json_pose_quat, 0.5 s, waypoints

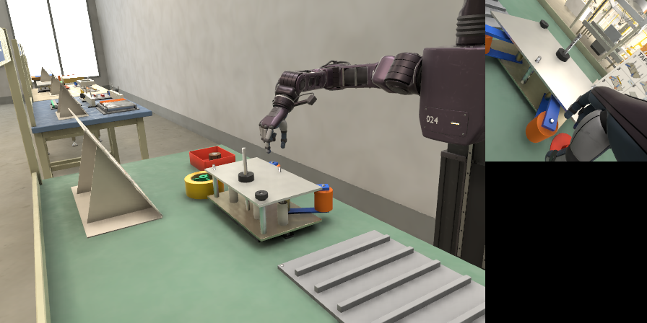R 394 -337 130, 1 1 -100, 96 28 1, 32, tips 12 8 104, 13 70 105, 6 36 63, -8 34 56, -18 32 50. Base. Camera 968 615 445, -42 -86 -30, -89 46 -7
{"arm": {"position": [0.394, -0.337, 0.130], "rotation": [0.001, 0.601, 0.799, 0.005], "gripper": 0.032, "thumb": [0.012, 0.008, 0.104], "index": [0.013, 0.070, 0.105], "middle": [0.006, 0.036, 0.063], "ring": [-0.008, 0.034, 0.056], "little": [-0.018, 0.032, 0.050]}, "base": [0.000, 0.000, 0.000]}

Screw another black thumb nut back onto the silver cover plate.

{"arm": {"position": [0.358, -0.435, 0.076], "rotation": [0.002, 0.632, 0.775, -0.001], "ring": [-0.008, 0.034, 0.055]}, "base": [0.000, 0.000, 0.001]}
